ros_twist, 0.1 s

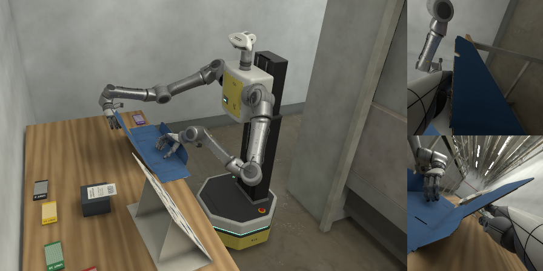R 755 -143 48, 0 52 -85, 1 85 52, 41, tips 30 105 101, 28 156 103, 5 167 110, -19 156 105. L 564 95 19, 64 -4 -76, -7 99 -10, 60, tips 12 -13 134, 25 -89 135, 7 -89 135, -11 -90 132. Base. Camera 1030 1543 1009, -38 -78 -50, -91 41 5

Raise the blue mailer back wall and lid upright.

right_twist: {linear: {x: -0.061, y: 0.008, z: 0.017}, angular: {x: -0.15, y: -0.03, z: 0.20}}
right_gripper: {position: 0.041}
right_thumb: {thumb_x: 0.000, thumb_y: 0.000, thumb_z: 0.000}
right_index: {index_x: 0.007, index_y: -0.010, index_z: 0.007}
right_middle: {middle_x: 0.000, middle_y: 0.000, middle_z: 0.000}
right_ring: {ring_x: 0.000, ring_y: 0.000, ring_z: 0.000}
left_twist: {linear: {x: 0.000, y: 0.000, z: 0.000}, angular: {x: 0.00, y: 0.00, z: 0.00}}
left_gripper: {position: 0.045}
left_thumb: {thumb_x: 0.000, thumb_y: 0.000, thumb_z: 0.000}
left_index: {index_x: 0.000, index_y: 0.000, index_z: 0.000}
left_middle: {middle_x: 0.000, middle_y: 0.000, middle_z: 0.000}
left_ring: {ring_x: 0.000, ring_y: 0.000, ring_z: 0.000}
cmd_vel: {linear: {x: 0.000, y: 0.000}, angular: {z: 0.00}}
